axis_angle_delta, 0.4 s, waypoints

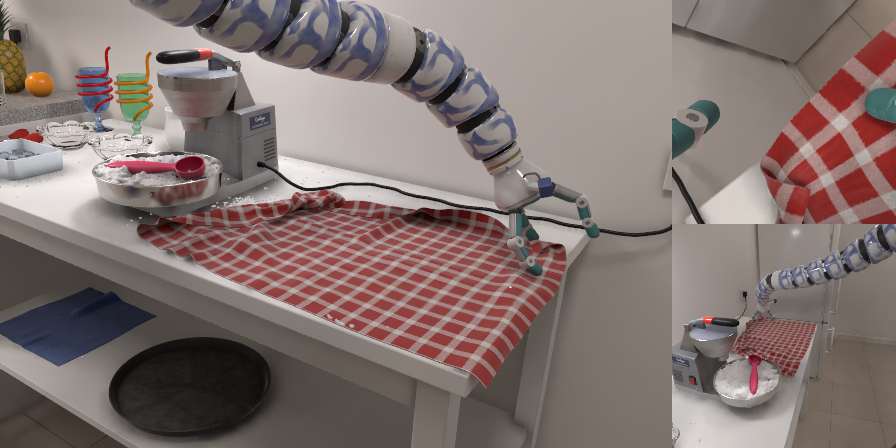R 816 -687 28, 19 -56 -81, -21 78 -59, 122, tips 0 -58 147, 62 30 140, -70 37 139. Camera -137 -893 406, 78 51 -36, 56 -83 3

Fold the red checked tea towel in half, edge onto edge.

position: 0.2 0.0 -0.9; rotation: 0.00 1.00 -0.03 0.6; gripper: 13.6; thumb: 0.0 0.0 0.0; index: 1.1 1.9 0.1; middle: 0.4 0.7 0.4
